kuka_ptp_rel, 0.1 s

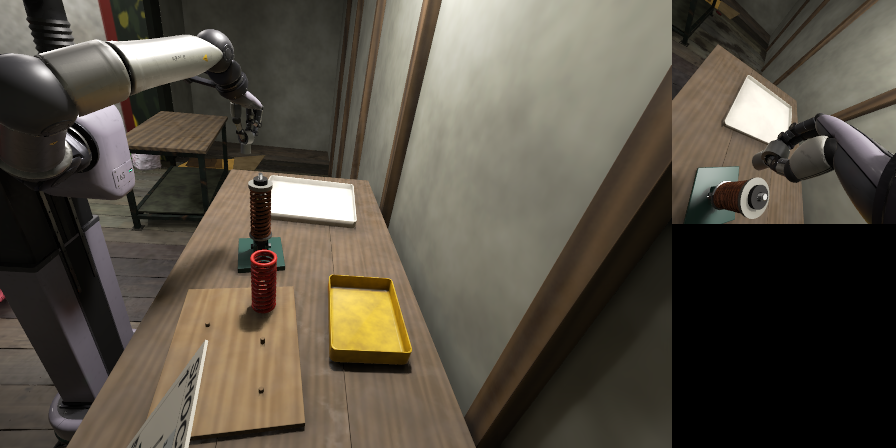R joints 135 43 77 107 -55 -61 1, 421 3 320, 0 0 -100, 47 88 0, 10, tips 13 29 104, 19 51 105, 5 51 105, -9 36 47. Torso joints 754. Base. Camera 572 -757 539, 10 86 -50, 99 -5 12

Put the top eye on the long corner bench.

PTP_REL {A1 -1.39, A2 -1.18, A3 0.67, A4 1.20, A5 0.83, A6 1.22, A7 -2.13}
GRIP(0.0)
SET_index({index_x 0.1, index_y -1.0, index_z -0.5})
